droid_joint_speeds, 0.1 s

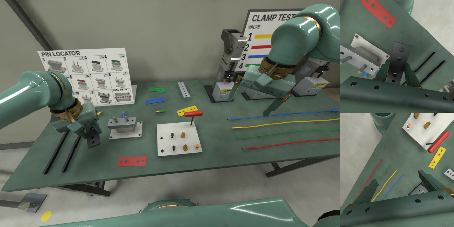R joints 116 67 -96 121 -118 117 -126, 400 -302 214, 0 0 -100, 63 78 0, 110. L joints 70 60 -62 123 126 -127 -53, 399 272 115, -2 1 -100, -39 92 2, 40. Torso joints 319. Base. Camera 150 -7 499, 63 -6 -77, -9 -100 0

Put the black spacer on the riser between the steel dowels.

[0.00, 0.00, 0.00, 0.00, 0.00, 0.00, 0.00, 0.00, 0.57, -0.48, -0.41, -0.46, 0.15, 0.01, 1.46, 0.73, 0.000, 0.000, 0.000, 0.00]
